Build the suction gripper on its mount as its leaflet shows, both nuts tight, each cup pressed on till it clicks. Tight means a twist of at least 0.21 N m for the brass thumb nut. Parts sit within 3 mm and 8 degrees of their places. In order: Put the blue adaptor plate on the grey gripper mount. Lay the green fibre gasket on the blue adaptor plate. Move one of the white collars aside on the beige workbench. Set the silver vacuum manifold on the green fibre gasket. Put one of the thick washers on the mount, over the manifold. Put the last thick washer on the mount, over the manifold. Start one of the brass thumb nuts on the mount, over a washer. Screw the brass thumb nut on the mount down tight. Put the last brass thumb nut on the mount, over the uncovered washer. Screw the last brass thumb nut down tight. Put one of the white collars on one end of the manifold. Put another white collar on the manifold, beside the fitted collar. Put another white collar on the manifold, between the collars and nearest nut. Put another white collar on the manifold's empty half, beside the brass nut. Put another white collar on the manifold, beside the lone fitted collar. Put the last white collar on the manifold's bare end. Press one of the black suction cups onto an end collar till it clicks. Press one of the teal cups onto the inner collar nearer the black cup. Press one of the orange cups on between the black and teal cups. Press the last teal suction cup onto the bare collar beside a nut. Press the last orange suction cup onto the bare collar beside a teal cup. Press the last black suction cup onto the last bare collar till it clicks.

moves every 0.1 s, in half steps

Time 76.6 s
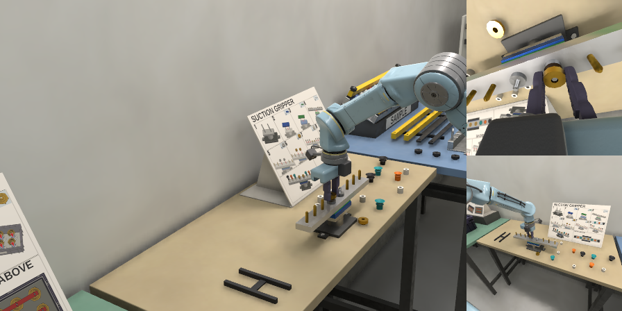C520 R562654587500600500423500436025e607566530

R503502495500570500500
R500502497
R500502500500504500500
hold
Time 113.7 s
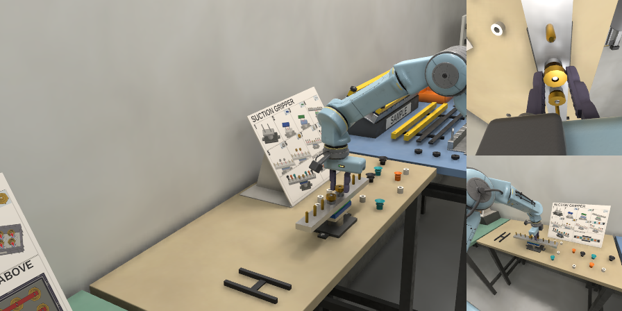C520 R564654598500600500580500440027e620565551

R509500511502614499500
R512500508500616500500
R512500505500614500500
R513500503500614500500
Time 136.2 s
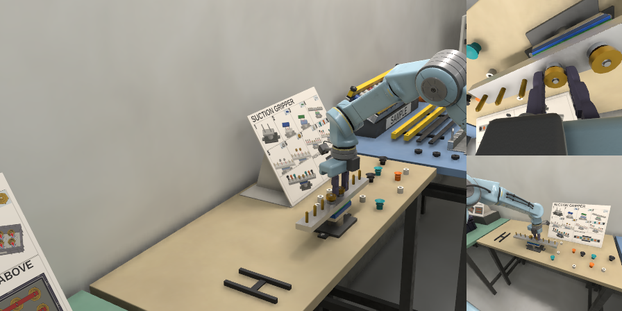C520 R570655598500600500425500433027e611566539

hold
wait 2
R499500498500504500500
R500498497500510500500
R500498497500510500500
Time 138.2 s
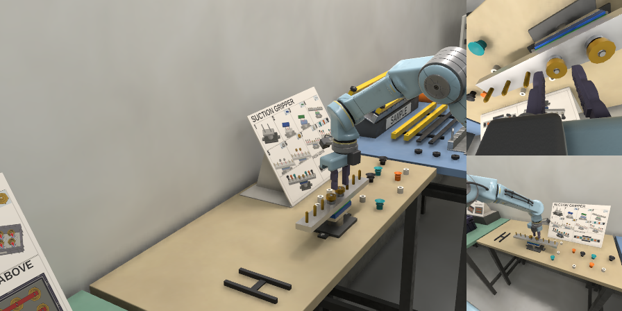C520 R570651598500600500423500437034e613564538

R523444528500482500500
R546474555500464500500
R560504575500452500494
R562520581500448500500
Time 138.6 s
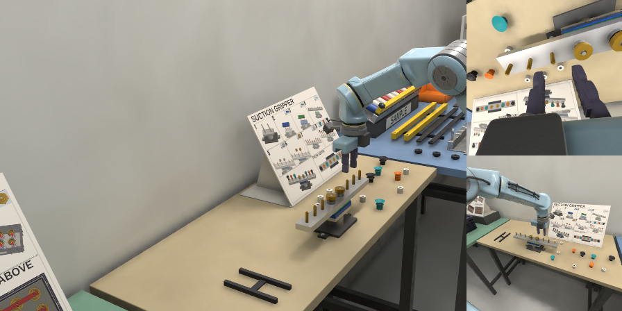C520 R578642607500600500436500423034e619562544

R563528581500448500500
R561530582500448500500
R560526580500448500500
R560528578500448500500
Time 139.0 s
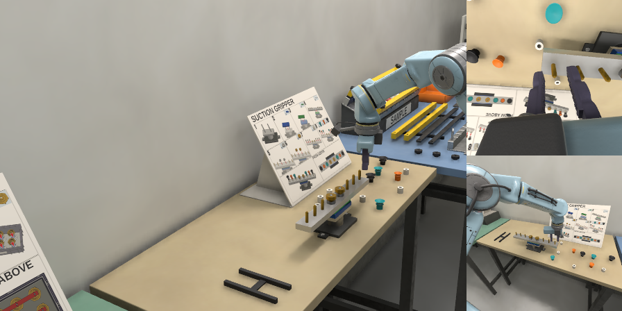C520 R593649627500600500475500403028e625566559

R564528579500448500500e541528570
R565530581500448500500
R562528581500448500500
R561526579500448500500
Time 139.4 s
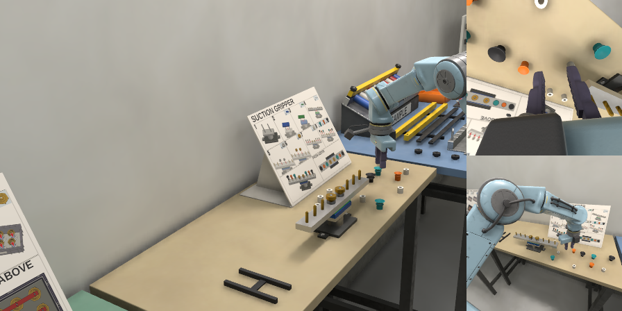C520 R606655644500600500515500401028e634574574

R561526579500448500500
R563528578500448500500
R561530576500448500500
R564530579501448502500
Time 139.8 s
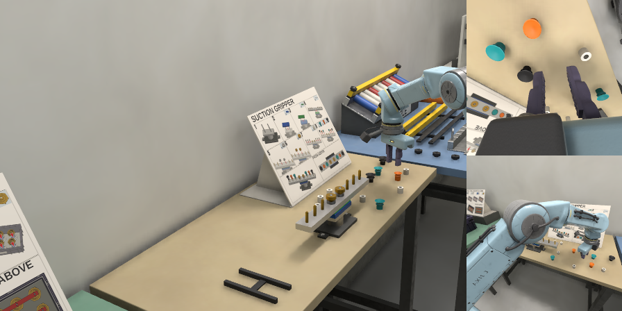C520 R618660659500600499548499412028e643585588

R560528575501452502500
R554524567502456499500
R545520556502462499500
R532516541500472500500
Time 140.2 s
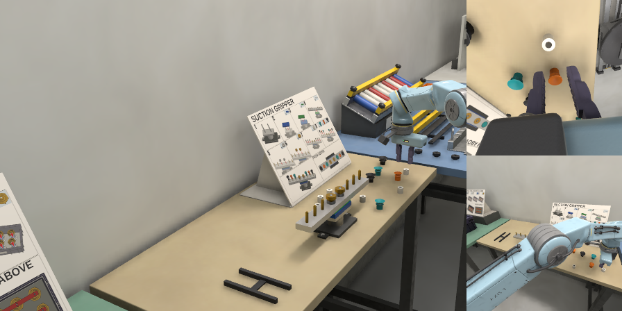C520 R631666675500600500576499435028e651601599

R519508523501484502500
hold
hold
R498500501
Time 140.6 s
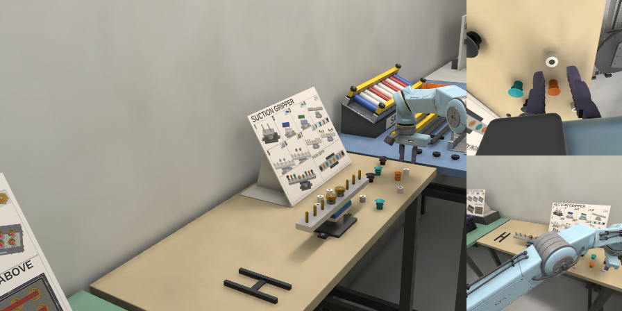C520 R635667679500600500582500443028e653605601

hold
hold
R500514500
R500528500499500498500
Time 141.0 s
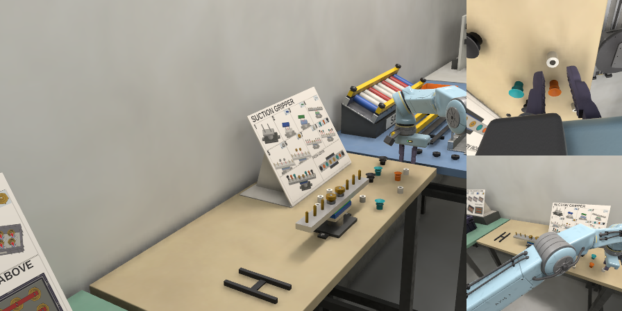C520 R635667680500600500582500443028e652606601

R500532500
R498528501
R500528500
R500526500500500500492
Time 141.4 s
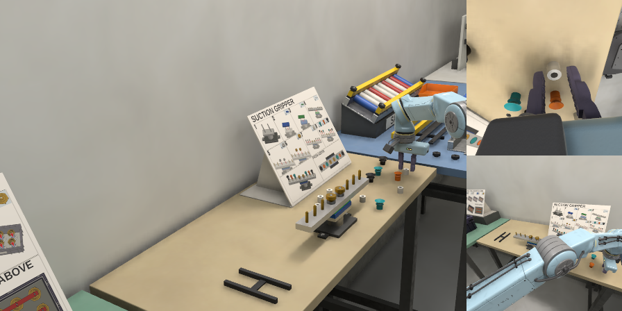C520 R635675680500600499582499443028e652609602

R503514497
R506504495
hold
hold
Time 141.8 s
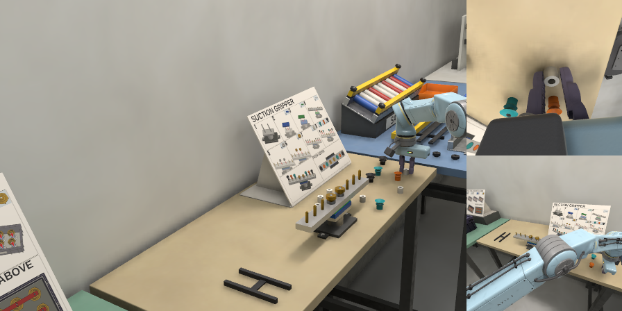C520 R635677679500600500582500443020e652608602

R500502500
R500502500500500500480
hold
hold
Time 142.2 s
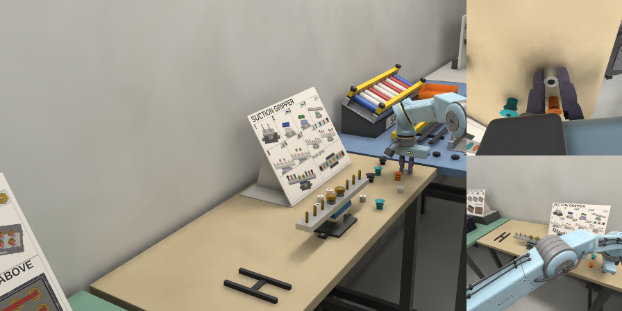C520 R635677679500600500582500443016e652608602

hold
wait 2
R500500500
hold
hold
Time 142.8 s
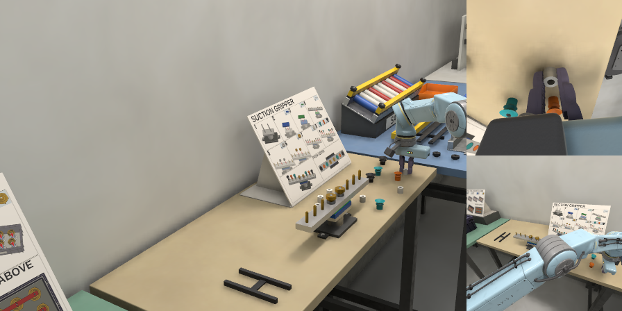C520 R635677679500600500582500443016e652608602

R500482500
R496464495
R479454478
R458454457
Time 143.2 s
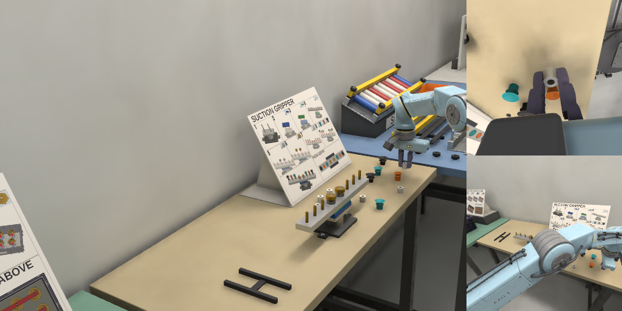C520 R632670676500600500582500443016e652603600

R443454438
R437458428e474420451
R434460427e474430451
R430460429
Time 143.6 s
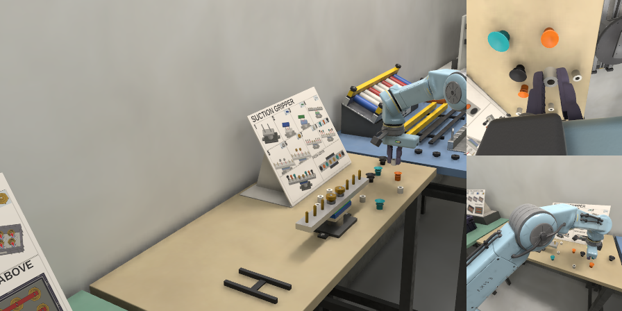C520 R618660661500600500582500443016e646586589

R428460427
R430462423
R433464423
R433464420
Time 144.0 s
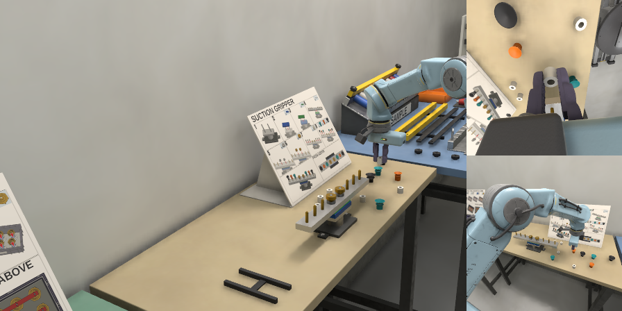C520 R603652644500600500582500443016e639574577

R436464423
R437462428
R438466435
R443474441
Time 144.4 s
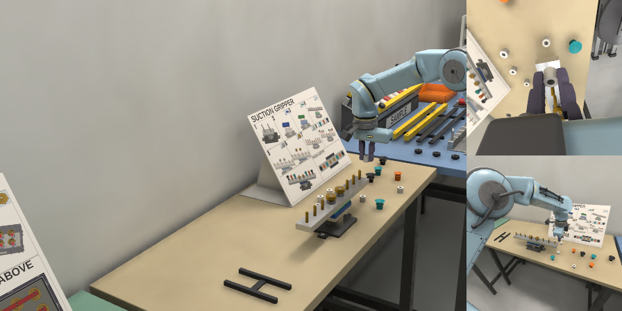C520 R591645630500600500582500443016e633567566

R462498461497500500500
R478516480
R489516493
hold
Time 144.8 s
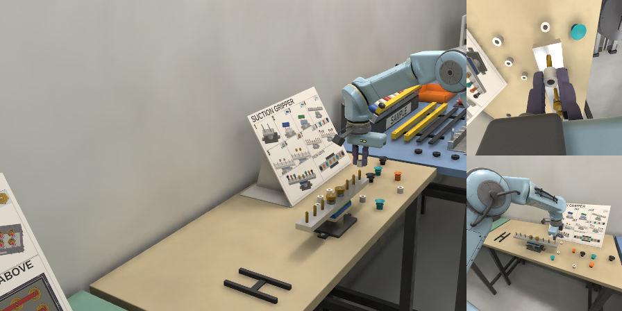C520 R585647624500600499582499443016e630567564

hold
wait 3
R502504499
R500508497
R499510498
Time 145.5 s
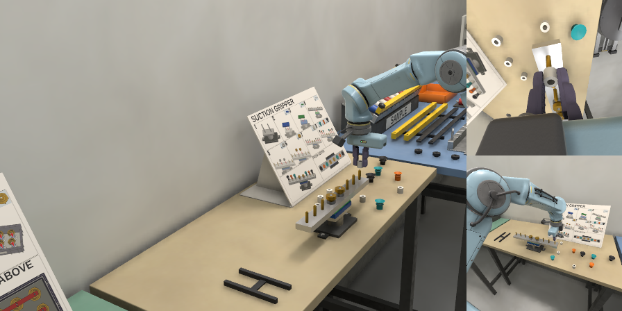C520 R585647624500600499582499443016e630567564

R499512498
R500512500
R500510500
R501510502
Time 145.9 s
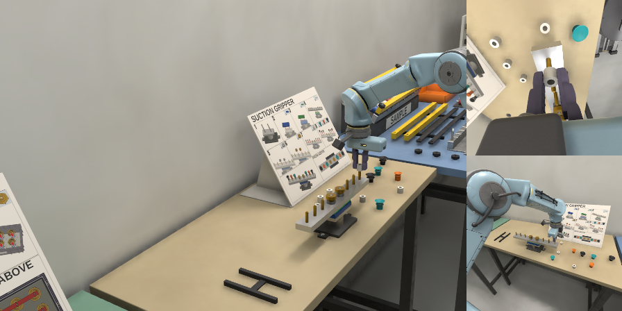C520 R585649624500600499582499443016e630567564

R501512502
R500512500e505502506
R500510497
R502510499
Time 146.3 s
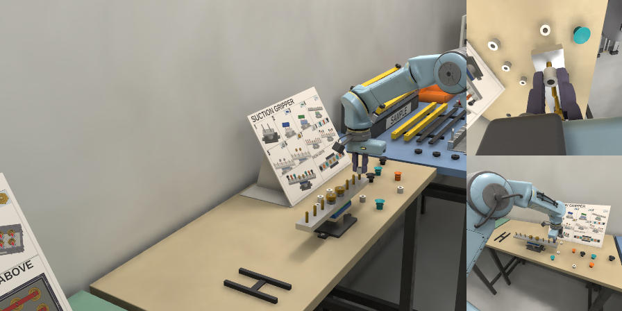C520 R585652624500600499582499443016e630568565

R500512497
R500512500
R500512500
R500510500
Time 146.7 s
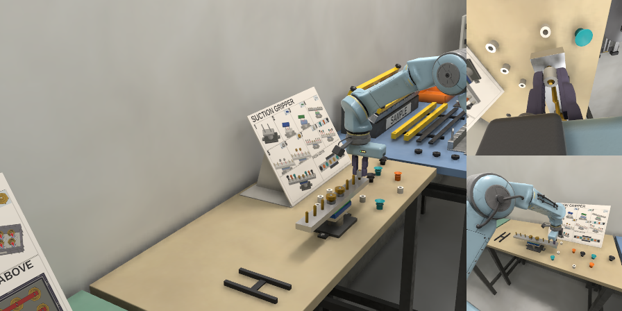C520 R585654624500600499582499443016e630569566

R499508498
R499510498
R500510500
R500506500
